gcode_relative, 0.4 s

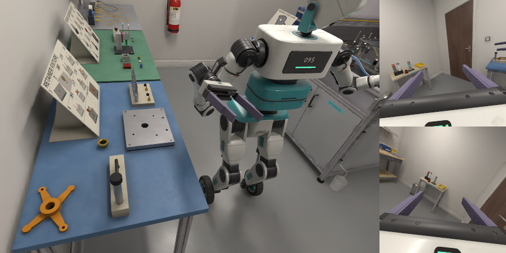R 384 -374 308, 95 31 -7, 32 -90 31, 128. L 396 435 344, 73 -68 -7, -68 -74 2, 128. Base. Camera 862 -724 709, -72 26 -64, 25 96 11

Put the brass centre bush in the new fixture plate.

T1 G91 G1 X-0.4 Y-0.9 Z0.3
T2 G91 G1 X1.0 Y-0.7 Z0.0
M100 (base) 20.2 -1.0 -6.8
